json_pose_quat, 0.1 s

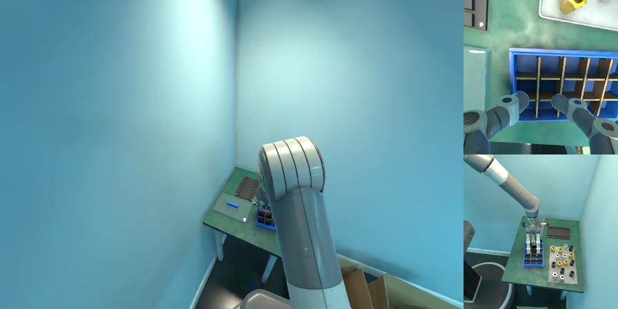R 535 158 886, 1 -10 -99, 5 -99 10, 29, tips 0 -28 176, 30 113 166, 0 24 178, -30 113 167. Base. Camera 22 185 1637, 75 25 -62, 32 -95 0
{"arm": {"position": [0.535, 0.158, 0.886], "rotation": [0.051, 0.998, 0.027, 0.004], "gripper": 0.029, "thumb": [0.000, -0.028, 0.176], "index": [0.030, 0.113, 0.166], "middle": [0.000, 0.024, 0.178], "ring": [-0.030, 0.113, 0.167]}, "base": [0.000, 0.000, 0.000]}

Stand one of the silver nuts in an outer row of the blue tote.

{"arm": {"position": [0.575, 0.155, 0.910], "rotation": [0.047, 0.997, 0.065, 0.002], "gripper": 0.030, "index": [0.030, 0.124, 0.157], "middle": [0.000, 0.025, 0.178], "ring": [-0.030, 0.123, 0.157]}}
